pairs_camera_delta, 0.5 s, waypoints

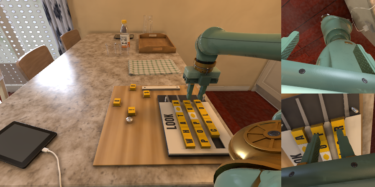R 214 11 546, -1 81 59, 100 0 2, 34. L -295 108 4, 0 81 59, 71 -41 57, 110. Base. Head -45 36. Camera 405, 0 -81 -59

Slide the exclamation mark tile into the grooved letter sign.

R: position x=-193 y=+15 z=-18 rotation rx=+0.1 ry=-2.4 rz=-1.4 | L: position x=-1 y=+0 z=+1 | base forward=+0 left=+0 turn_left=+0.0
